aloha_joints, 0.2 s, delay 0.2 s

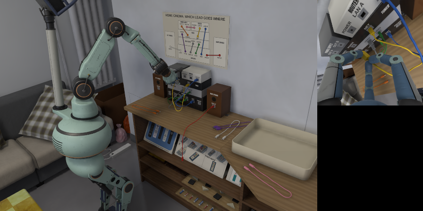R joints 28 24 113 95 31 49, 558 -175 230, 70 16 -70, -65 -26 -71, 13, tips 0 -28 146, 7 1 135, -8 0 135. Torso joints 277. Base. Camera -704 -1300 923, 62 64 -45, 69 -72 -7
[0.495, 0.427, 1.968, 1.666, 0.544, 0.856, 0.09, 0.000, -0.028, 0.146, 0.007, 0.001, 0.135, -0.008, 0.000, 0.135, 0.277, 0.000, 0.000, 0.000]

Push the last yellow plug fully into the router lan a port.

[0.490, 0.434, 1.950, 1.929, 0.445, 0.863, 0.00, 0.000, -0.027, 0.146, -0.003, 0.000, 0.128, 0.002, 0.000, 0.129, 0.277, 0.000, 0.000, 0.000]
